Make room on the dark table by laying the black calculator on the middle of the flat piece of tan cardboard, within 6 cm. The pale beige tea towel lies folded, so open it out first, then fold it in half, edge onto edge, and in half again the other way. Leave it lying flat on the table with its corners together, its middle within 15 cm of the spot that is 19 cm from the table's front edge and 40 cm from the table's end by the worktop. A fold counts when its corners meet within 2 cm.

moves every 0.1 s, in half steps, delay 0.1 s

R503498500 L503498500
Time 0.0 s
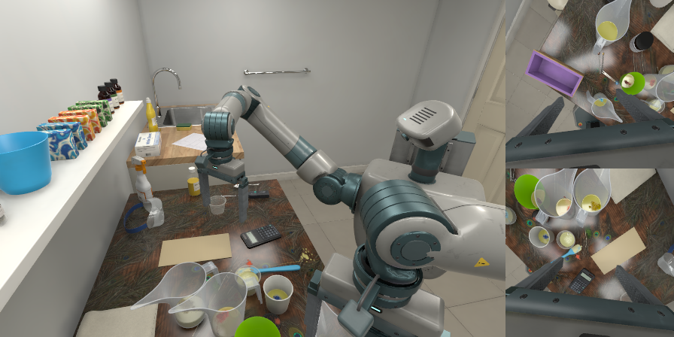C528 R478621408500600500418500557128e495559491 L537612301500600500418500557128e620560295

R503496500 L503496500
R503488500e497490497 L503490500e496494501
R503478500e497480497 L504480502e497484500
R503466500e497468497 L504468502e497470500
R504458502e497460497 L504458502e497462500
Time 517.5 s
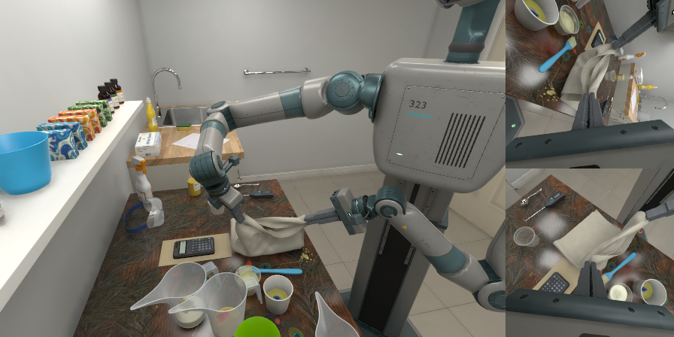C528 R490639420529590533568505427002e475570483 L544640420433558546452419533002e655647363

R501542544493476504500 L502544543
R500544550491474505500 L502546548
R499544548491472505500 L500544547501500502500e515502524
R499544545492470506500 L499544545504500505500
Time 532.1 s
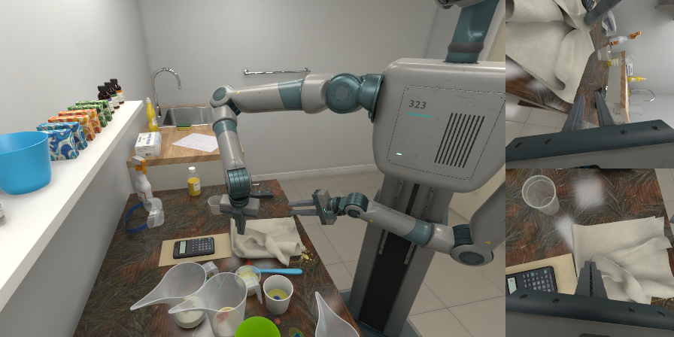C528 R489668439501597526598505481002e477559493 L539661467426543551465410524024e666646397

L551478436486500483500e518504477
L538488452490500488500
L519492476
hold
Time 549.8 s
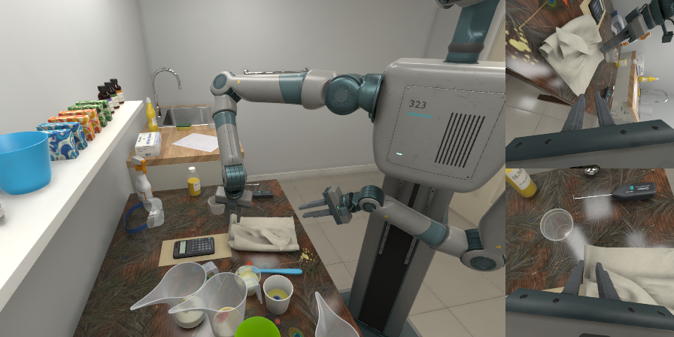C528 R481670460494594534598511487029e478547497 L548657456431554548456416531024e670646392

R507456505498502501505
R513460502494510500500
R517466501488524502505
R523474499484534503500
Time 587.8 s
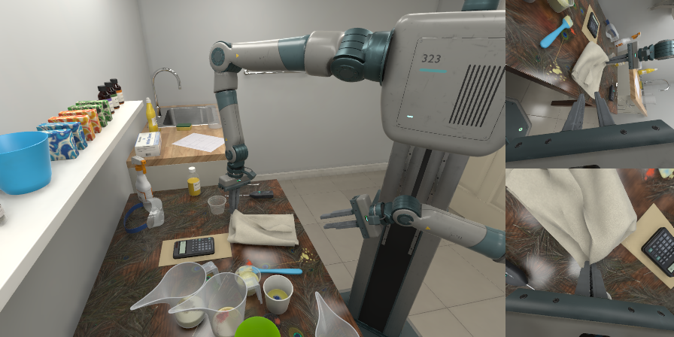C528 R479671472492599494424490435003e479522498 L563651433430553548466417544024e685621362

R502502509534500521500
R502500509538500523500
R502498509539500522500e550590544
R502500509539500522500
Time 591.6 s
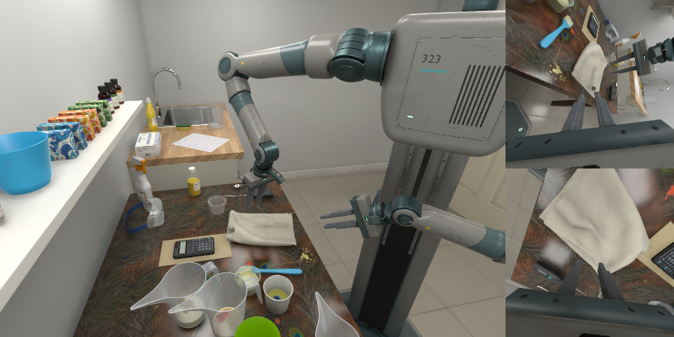C528 R502658470485597520420500440040e483529504 L563651433430553548466417544024e685621362

R621498482472528482500
R621500485474528485500e521522522
R588502489482522491500e519524523
hold
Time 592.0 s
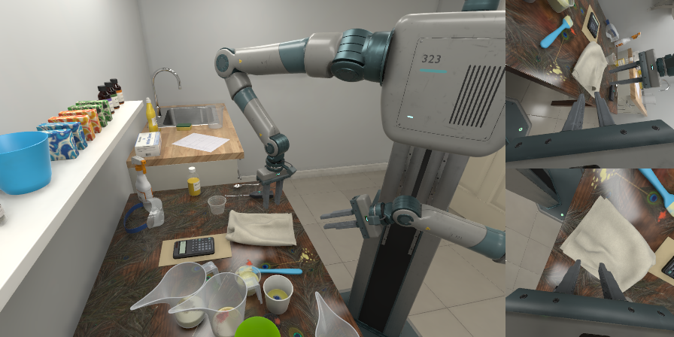C528 R519658467497600506413500451044e483527504 L563651433430553548466417544024e685621362

R513500497
hold
R502498499
R503498500501498502497
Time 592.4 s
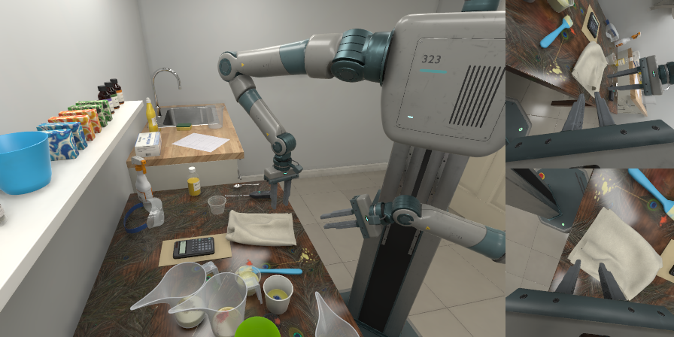C528 R527658466499600500410499457044e485530505 L563651433430553548466417544024e685622362

R508500501505488509497
R514504501508478519500
R518504503512470527500
R518504503512468529497
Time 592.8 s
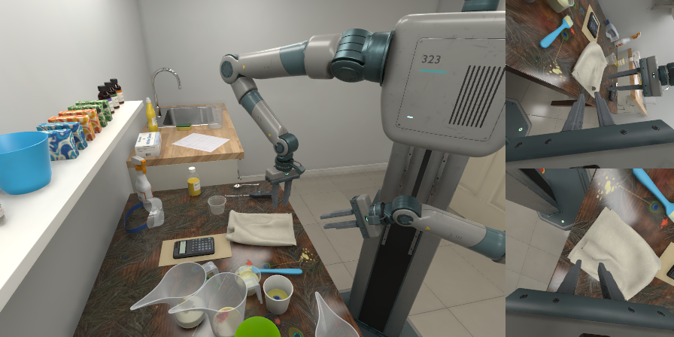C528 R528658466495600502412497452041e488533508 L563651433430553548466417544024e685622362

R517502501513466531500
R517504499513466531500
R517502499513468531500
R517502499511468532495
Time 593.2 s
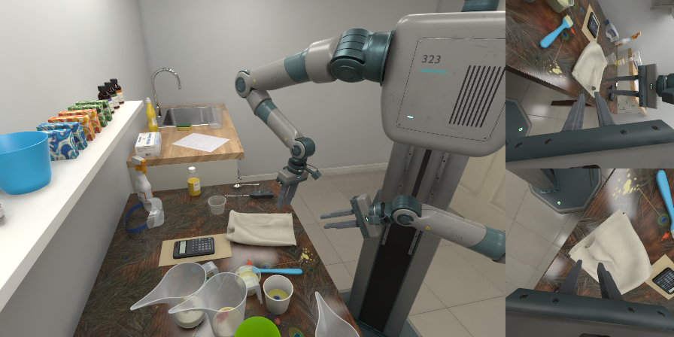C528 R531659466477597507425487435038e501549516 L563651433430553548466417544024e685622362

R517500499511468532500
R517502499513468531500
R519500497513468531500
R519500497513468531496
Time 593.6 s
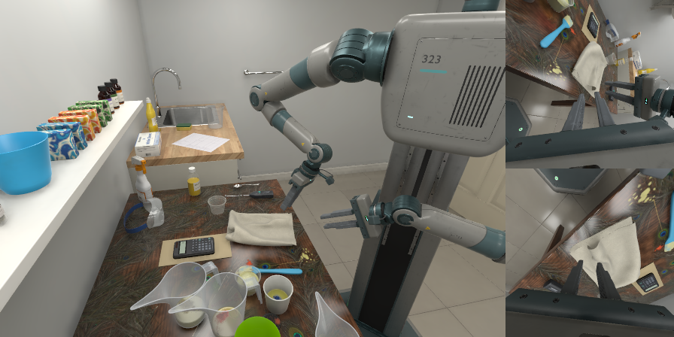C528 R533660466458591507442480421033e515562521 L563651433430553548466417544024e685622362

R520500496512468529500
R519500495512466529500
R519502495512466529500
R516504494513468531496
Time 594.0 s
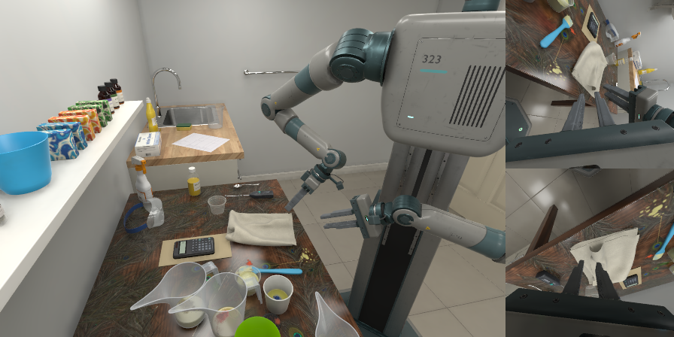C528 R536660466444583504460478411029e526571522 L563651433430553548466417544024e685622362

R516508494514472532500
R513512494516476534500e567546493
R510516494518480537500e583546493
R508520494521484537497e594544494
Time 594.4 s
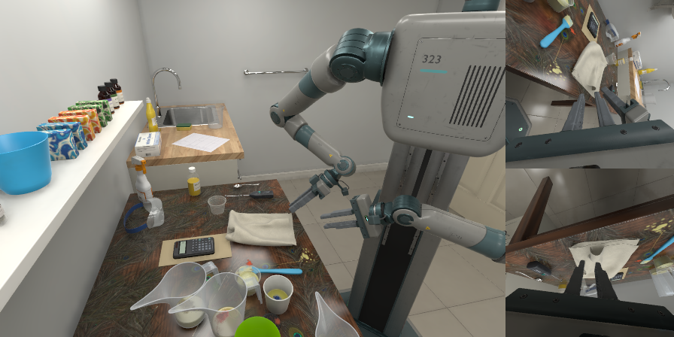C528 R539661465429570498482480404025e536578521 L563651433430553548466417544024e685622362

R508522494522486539500e600544492
R509524492521486537500e598540488
R509524492521486537500e594538484
R509522492520486536500e587534482
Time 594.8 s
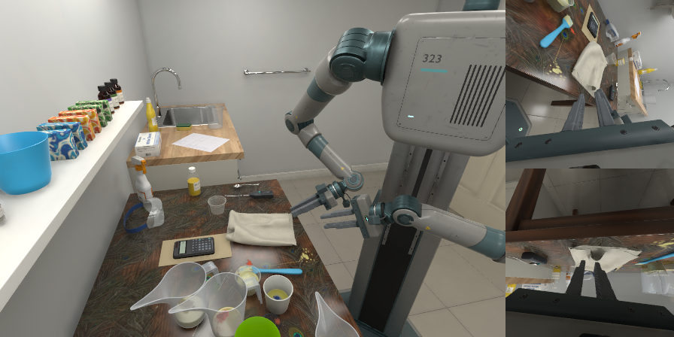C528 R540665464414550498497491400022e553586520 L563651433430553548466417544024e685621362

R506516495513490525500e561524485
R505506496507494512497
R500500497503498503497
hold
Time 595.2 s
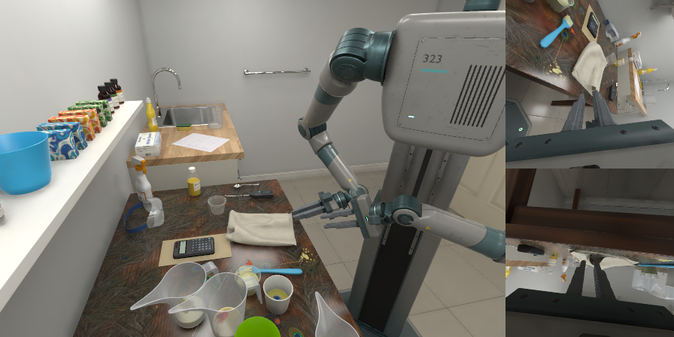C528 R541668463407535496504500400019e564591517 L563651433430553548466417544024e685621362

hold
hold
hold
R492502499 L516484481
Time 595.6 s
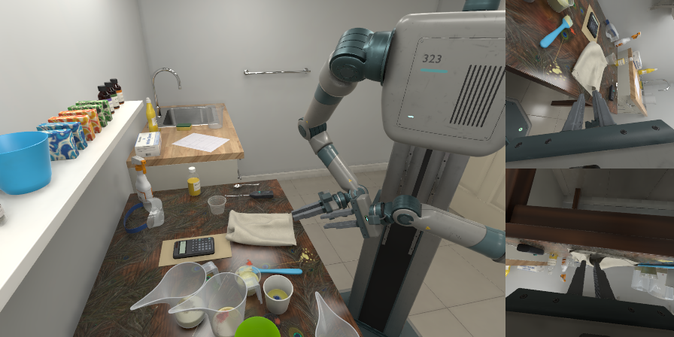C528 R541668463407535496505500400019e564591517 L563651433430553548466417544024e685621362

R483508499e503496503 L531470466
R476510499e507494505 L544458450
R477510498e508494506 L544458453
R476508499e500496503 L531470466
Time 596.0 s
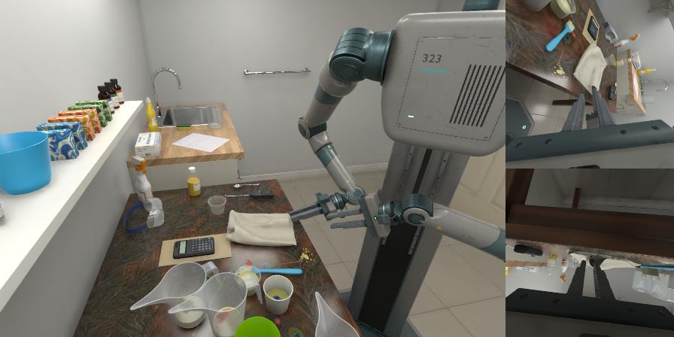C528 R538670463407535496505500400019e565590518 L568646427430553548466417544024e689620358

R476508499
R476506499 L503496495
R476506499
R484504500
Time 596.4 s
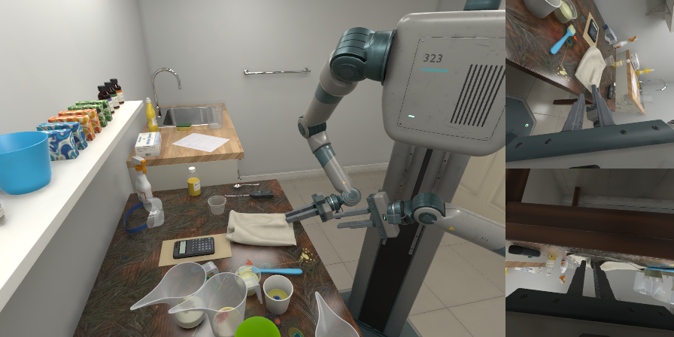C528 R534671463407535496505500400019e564590518 L571644424430553548466417544024e693619354

hold
hold
hold
hold
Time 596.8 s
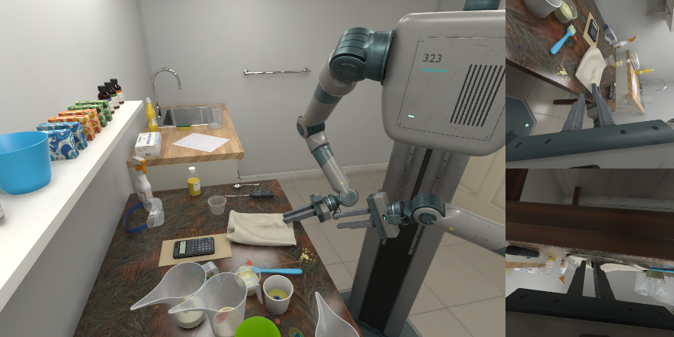C528 R532672463407535496505500400019e563590518 L571644424430553548466417544024e693619354

hold
hold
L499500498
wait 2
L502498499
L502498499
R500500497500500500491
hold
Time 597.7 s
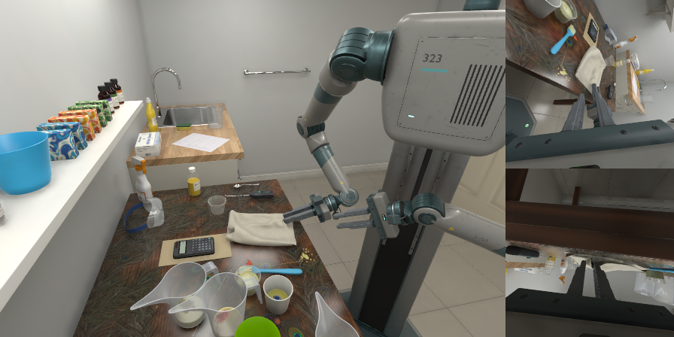C528 R532672463407535496505500400019e563590518 L571644424430553548466417544024e693619354

R500500497500500500486
R499500498
R499502498
hold
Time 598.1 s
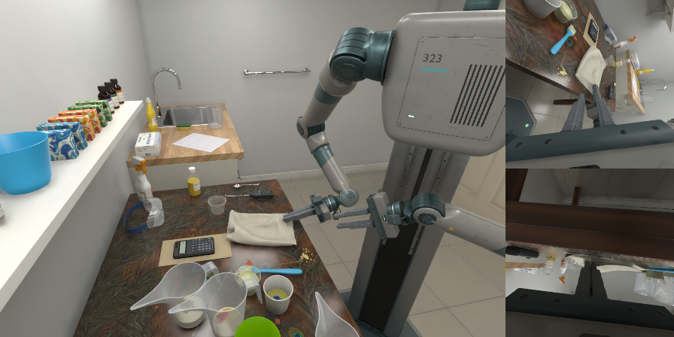C528 R532672462407535496505500400002e563590518 L571644424430553548466417544024e693619354

hold
hold
R502498499502500499500
R503496500513496500500
R503496503524492501500
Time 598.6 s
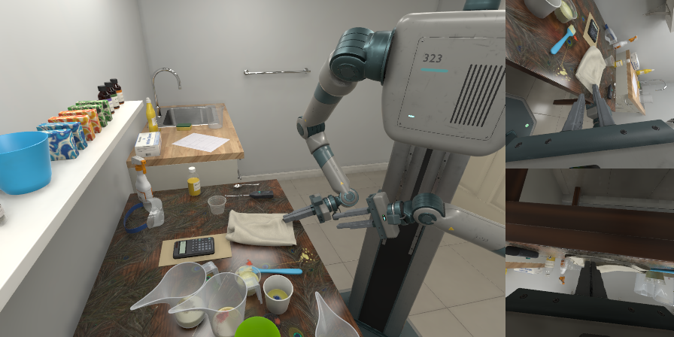C528 R532672462407536496505500400002e563590517 L571644424430553548466417544024e693619354

R504494505534488500500
R502494506537488500500
R504494507538486499500
R504494507537486500500
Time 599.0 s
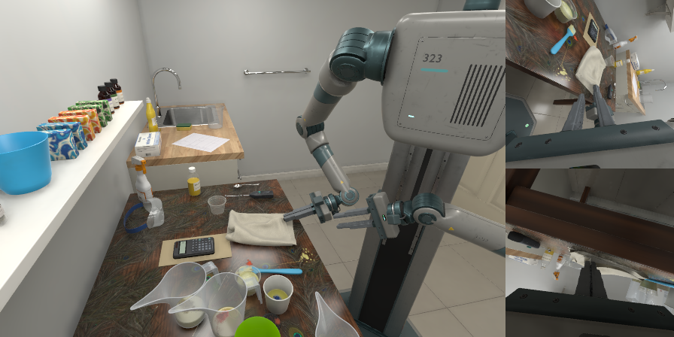C528 R532671463407536497511520403002e562590518 L571644424430553548466417544024e693619354

R505494506537486500500
R504494505537488500500
R504494505538488502500
R502494506538488502500
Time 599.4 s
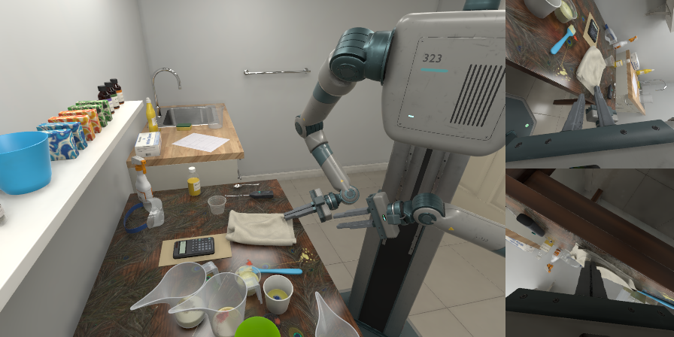C528 R533671464407537497518538409002e561589518 L571644424430553548466417544024e693619354

R504494507537486500500
R502494506536488499500
R503496503526492499500
hold
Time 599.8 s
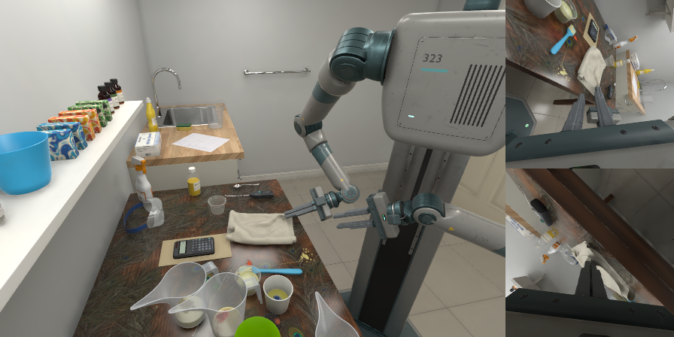C528 R533670466407537498524557422002e560589519 L571644424430553548466417544024e693619354

hold
hold
R503498503514494501500e505496506
R504500507528488500500e513492510
R505500512540484501500e513492510
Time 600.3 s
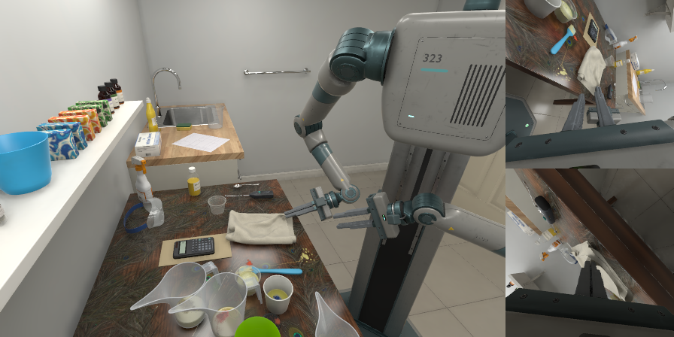C528 R534670466407537499526563427002e560589519 L571644424430553548466417544024e693619354

R505500512541484499500
R506502510540482501500
R506502510540482501500
R506502510541484499500
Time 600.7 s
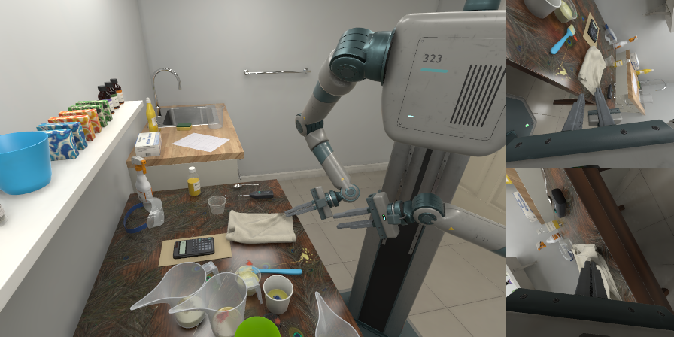C528 R534670468407538499532578447002e561588520 L571644424430553548467417544024e693619354

R505500509543484501500
R503500510543484501500
R505502512541484502500
R505502512540484501500
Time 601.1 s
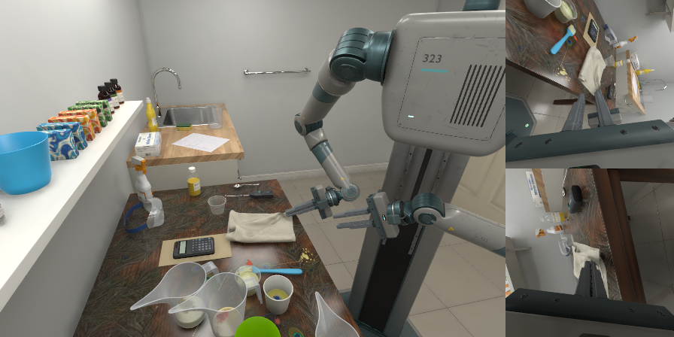C528 R535670470407537499536589471002e560588520 L571644424430553548466417544024e693619354

R506502510538484499500
R504500507528490500500
hold
hold
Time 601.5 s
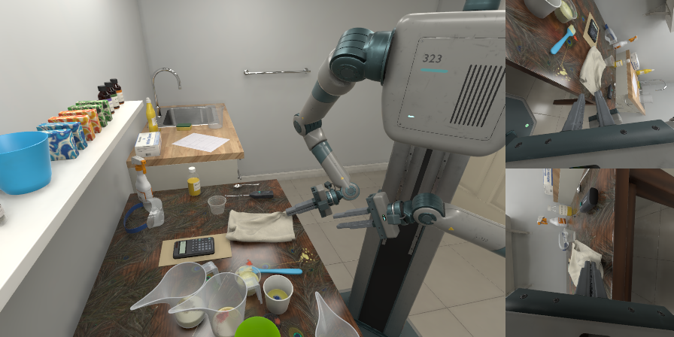C528 R536671472407538499538592495002e559587520 L571644424430553548466417544024e693619354

R502498499500500500500
hold
R500498497
R501492492
R500486484e508496506
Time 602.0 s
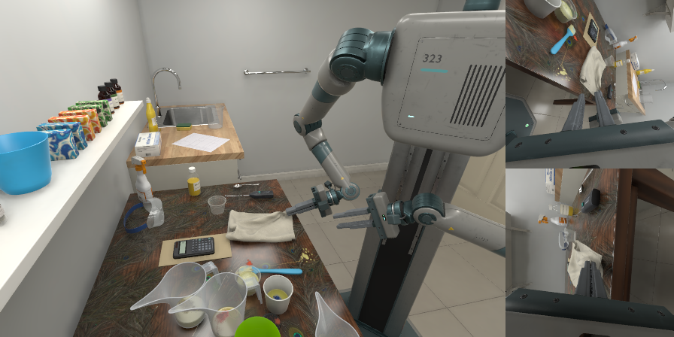C528 R536671472407538499538593497002e559587520 L571644424430553548466417544024e693619354

R500482479e516494507
R500482479e521494506
R502486475e514500501
R501490473e510506497
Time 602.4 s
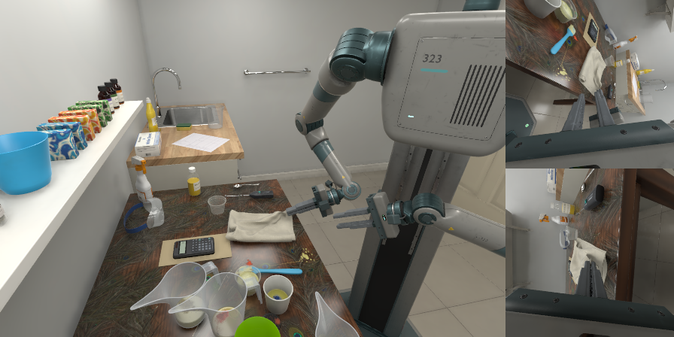C528 R536669469407538499538592497002e561587521 L571644424430553548466417544024e693619354

R502494472
R502496472
R502498480
hold
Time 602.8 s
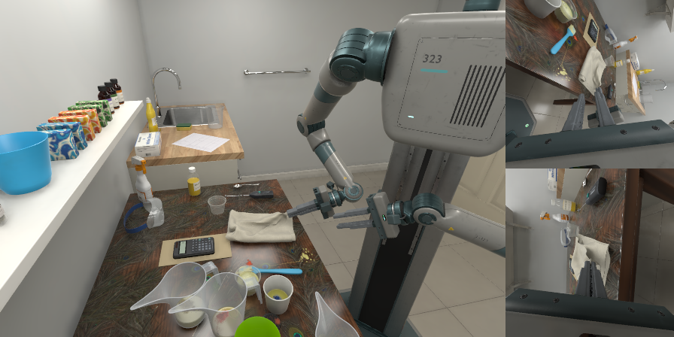C528 R536667464407538499538593497002e563588520 L571644424430553548466417544024e693619354

R502500496
hold
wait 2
R500498500500496500500
R500498506502484499500
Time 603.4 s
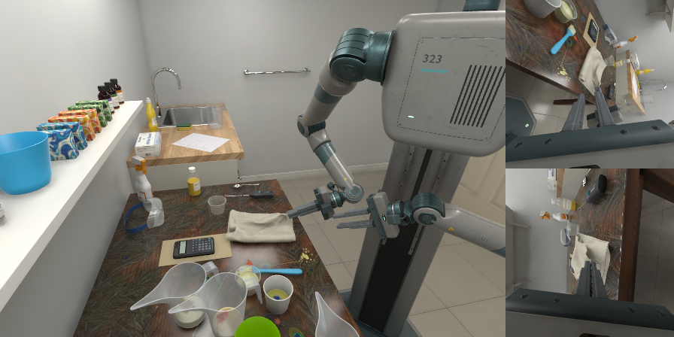C528 R536667463407538499538593497002e563589519 L571644424430553548466417544024e693619354

R498496513502468496500
R497496515503458495500
R496496517503454495500
R499496517503454495500
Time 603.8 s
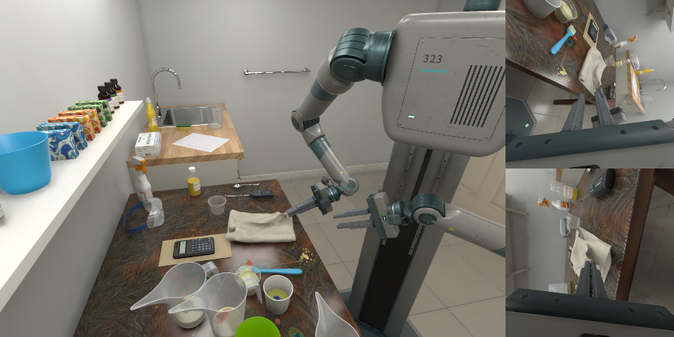C528 R536667465409539486539592503002e557584523 L571644424430553548467417544024e693619354

R499494517503454495500
R501494517503454495500
R501494517503454495500
R501496517503454495500
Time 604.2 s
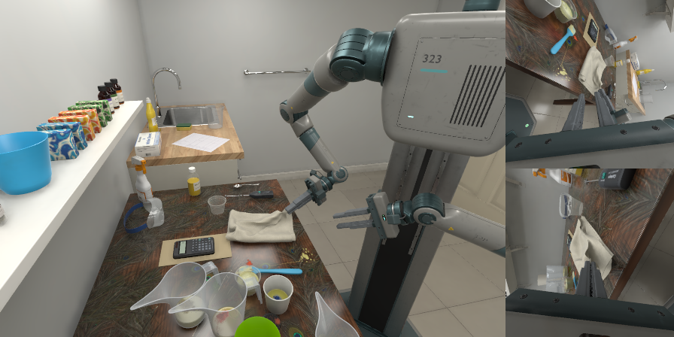C528 R535666468419543460539590517002e545575527 L571644424430553548466417544024e693619354

R501494517502454493500
R503494519502454493500
R503494519502456496500
R503496513502468496500
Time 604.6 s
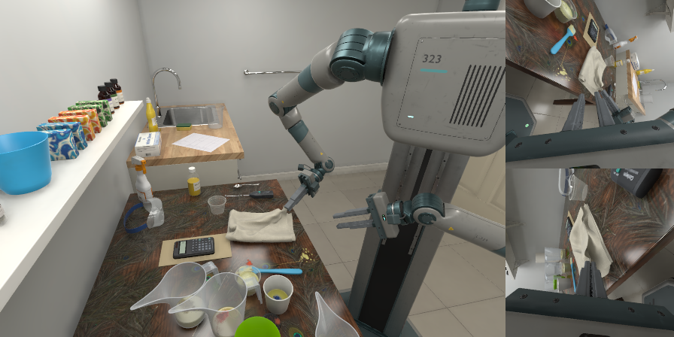C528 R535666472435546440536589529002e533567528 L570644424430553548466417544024e693619354

hold
R503498500
R502498499501500502500
hold
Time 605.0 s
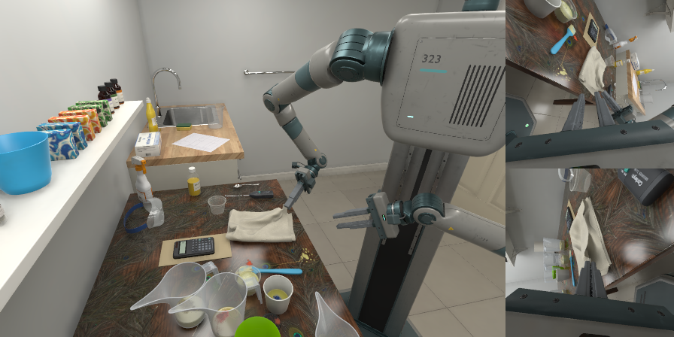C528 R536665473442547434534588533002e528564527 L571644424430553548466417544024e693619354

hold
L467514520502500499492
L435530541503498500486
L408542559504498499500e411524562
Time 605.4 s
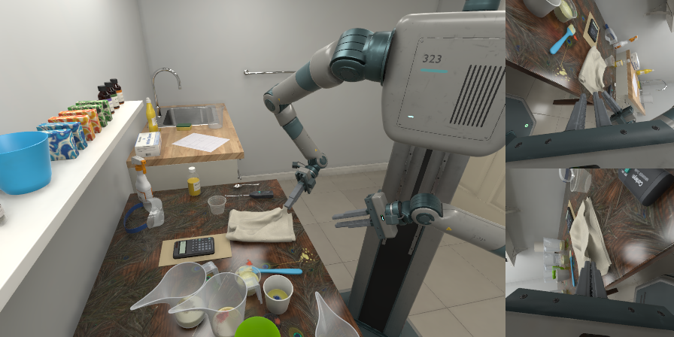C528 R536665473442547434534588533002e528564527 L568645426430553548466416543010e692619355

R500500500 L404546563503496497496e408520565
L404546563503498497500
L405546561503498497495
L407548557503498497500
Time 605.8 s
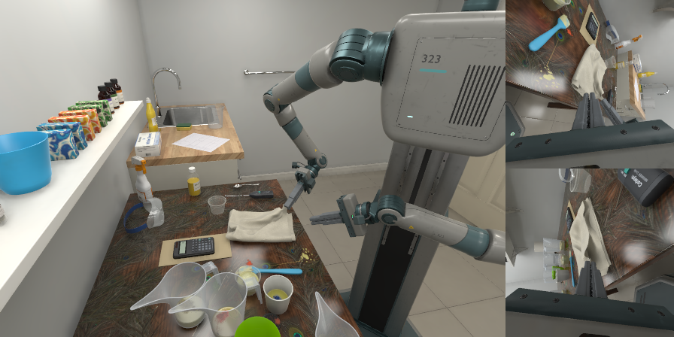C528 R536665473442547434534588533002e528564527 L551653437430553548465416541000e676623365

L409552556
L416558550
L425560542
L449556527e437492524
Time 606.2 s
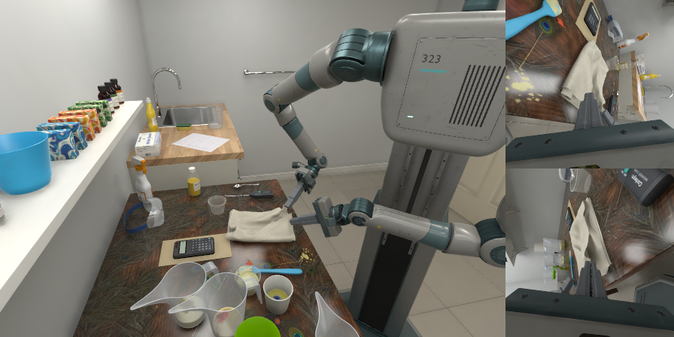C528 R536665473442547434534588533002e528564527 L537662446430553549464416540000e660623375

L471548512e458494512
L490530501e479496502
L499514498e490498501
Le496500501
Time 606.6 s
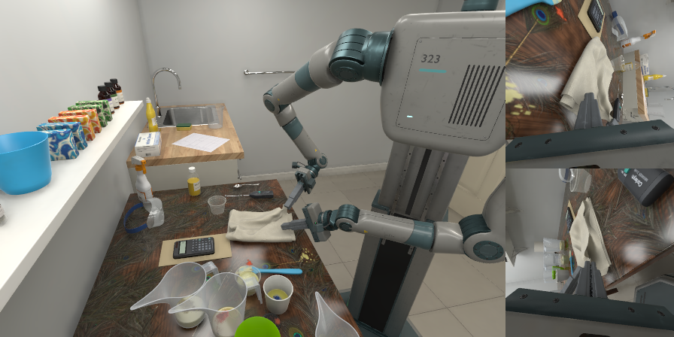C528 R536665473442547434534588533002e528564527 L529670449430553548464416540000e652622378

hold
hold
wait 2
R502498493500506500500 L502500490
R503498485500510500500 L503500482
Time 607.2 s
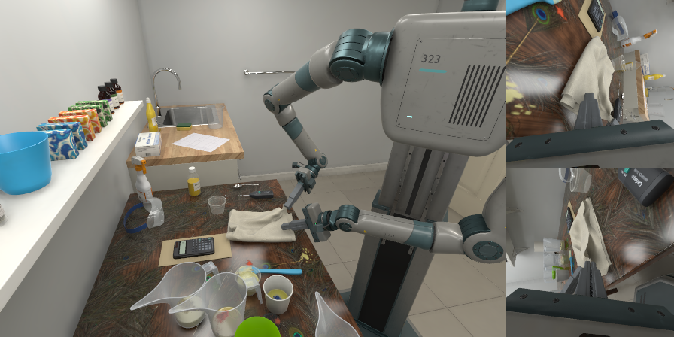C528 R536665473442547434534588533002e528564527 L530671449430553548464416540000e651622378

R503498479500516500500 L502502475
R503498479500516500500 L504500473
R503498482500518500500 L502500472
R503498482500516500500 L501500473
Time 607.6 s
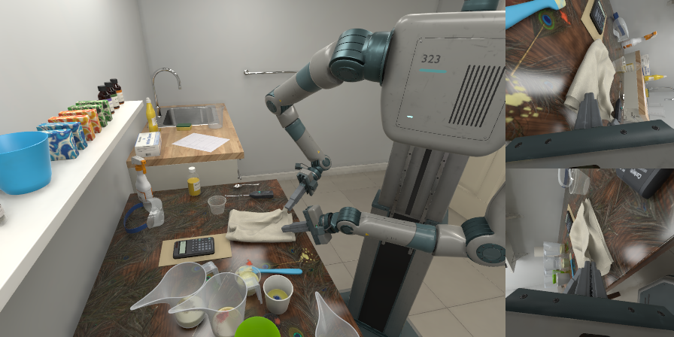C528 R536665470437547439536588530002e531566527 L530671446430553548463416540000e652622375

R503500482500516500500 L501500473
R503500482500514500500 L502500475
R501500483500514500500 L502500475
R503500485500514500500e513518494 L501500473
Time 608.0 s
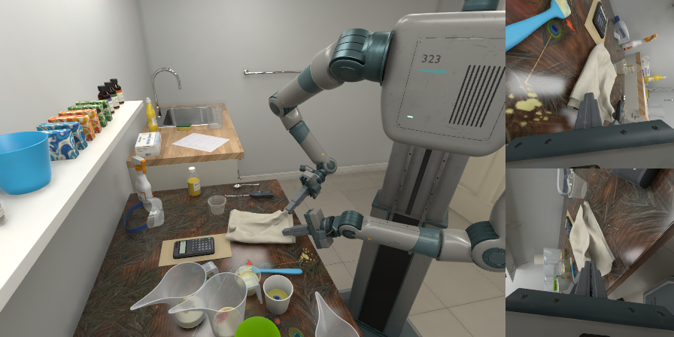C528 R536666467431547445539588527002e534568527 L530671442430553548463416540000e652622371

R503500485500514500500 L501500473
R501500486500514500500 L502500475
R501500489 L501500483
hold
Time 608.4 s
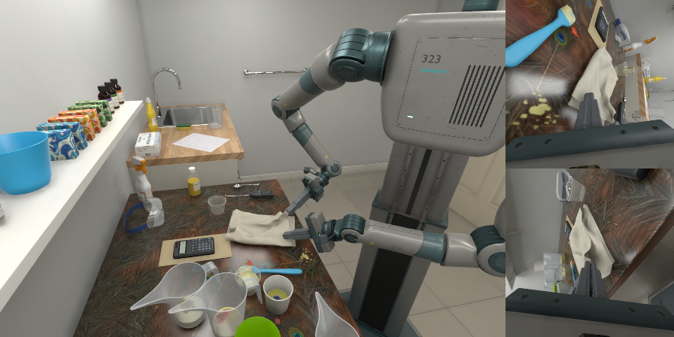C528 R536666465427547451541588523002e537571527 L530672437430553548463416540000e652622367

hold
hold
R501512492
R500524484
